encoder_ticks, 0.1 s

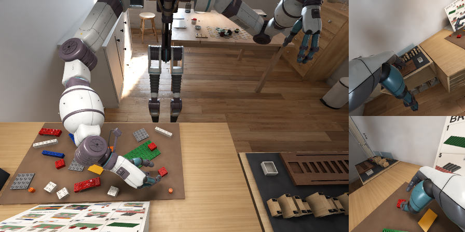R joints 76 28 -71 50 121 -52 -16, 850 -76 86, -36 60 -71, 88 48 -4, 24, tips 22 27 153, 22 88 155, 9 55 93. L joints 8 59 44 127 71 -100 14, 455 544 411, 0 0 -100, -100 0 0, 119, tips 21 13 152, 30 -130 154, 6 -130 154. Torso joints 532. Base. Camera 1140 -51 748, -66 9 -74, 6 100 6
2916,2362,1235,2622,3427,1457,1866,24,22,27,153,22,88,155,9,55,93,2142,2722,2554,3493,2850,909,2203,119,21,13,152,30,-130,154,6,-130,154,532,0,0,2048

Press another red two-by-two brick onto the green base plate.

2931,2377,1190,2662,3414,1501,1882,24,21,27,153,22,88,155,9,55,93,2142,2722,2554,3493,2850,909,2202,119,21,13,152,30,-130,154,6,-130,154,532,0,0,2048
